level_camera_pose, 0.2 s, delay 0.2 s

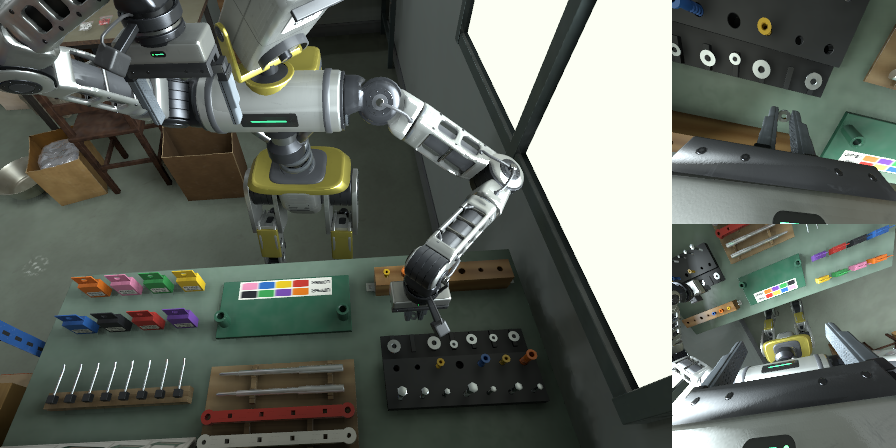R -228 337 456, 0 100 0, -100 0 7, 110. L 121 788 323, 0 100 0, -100 0 -5, 17. Base. Camera 881, -5 81 59, 100 6 0
R443584364500600500400500507110 L530697331500600500400500495017 B500500500

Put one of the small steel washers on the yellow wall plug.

L523694344500600501400500495000
